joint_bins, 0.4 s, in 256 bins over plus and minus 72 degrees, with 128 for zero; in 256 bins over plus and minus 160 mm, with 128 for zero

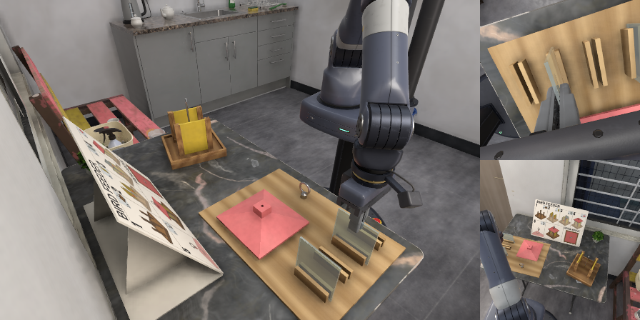R joints -35 55 74 0 51 -51, 487 303 98, 0 0 -100, 100 -7 0, 4. Torso joints 528. Base. Camera 925 451 545, -54 -62 -57, -74 68 -4

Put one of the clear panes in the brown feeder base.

128 127 128 128 130 128 0 128 128 128 128
